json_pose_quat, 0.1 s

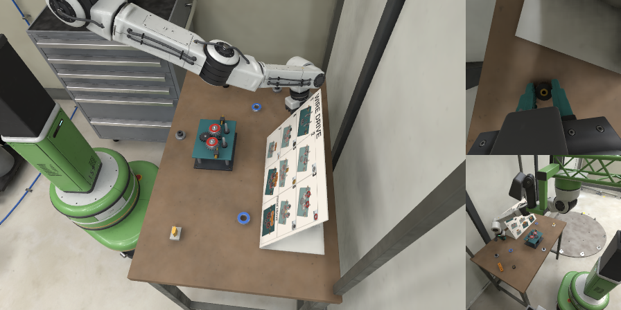R 932 64 18, 12 -23 -97, -89 -46 0, 28. Base. Camera 781 -702 935, -9 55 -83, 100 7 -6
{"arm": {"position": [0.932, 0.064, 0.018], "rotation": [0.068, 0.846, -0.517, 0.113], "gripper": 0.028}, "base": [0.000, 0.000, 0.000]}

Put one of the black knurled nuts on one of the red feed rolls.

{"arm": {"position": [0.931, 0.064, 0.041], "rotation": [0.067, 0.849, -0.511, 0.114], "gripper": 0.000}}
